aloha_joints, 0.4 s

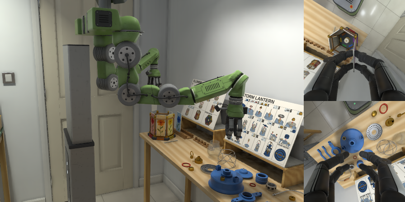R joints 24 3 73 35 58 -142 -28, 522 -387 1051, 1 3 -100, 49 87 3, 24, tips 19 -20 146, 18 20 146, -18 20 146, -18 -20 146. L joints 30 3 97 15 66 -152 -28, 489 417 1144, 2 -4 -100, -46 88 -4, 0, tips 19 4 145, 18 -8 145, -18 -7 145, -18 5 145. Torso joints 822. Base. Camera -269 -1251 1431, 40 90 -20, 92 -40 2
[0.519, 0.051, 1.688, 0.256, 1.153, -2.650, -0.482, 0.00, 0.019, 0.004, 0.145, 0.018, -0.008, 0.145, -0.018, -0.007, 0.145, -0.018, 0.005, 0.145, 0.424, 0.045, 1.271, 0.606, 1.004, -2.484, -0.495, 0.19, 0.019, -0.020, 0.146, 0.018, 0.020, 0.146, -0.018, 0.020, 0.146, -0.018, -0.020, 0.146, 0.822, 0.000, 0.000, 0.000]

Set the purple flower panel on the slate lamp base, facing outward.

[0.519, 0.026, 1.645, 0.315, 1.152, -2.645, -0.498, 0.00, 0.019, -0.025, 0.125, 0.018, 0.034, 0.111, -0.018, 0.036, 0.111, -0.018, -0.036, 0.112, 0.424, 0.046, 1.278, 0.601, 1.009, -2.490, -0.491, 0.19, 0.019, -0.020, 0.146, 0.018, 0.020, 0.146, -0.018, 0.021, 0.146, -0.018, -0.020, 0.146, 0.820, 0.000, 0.000, 0.000]
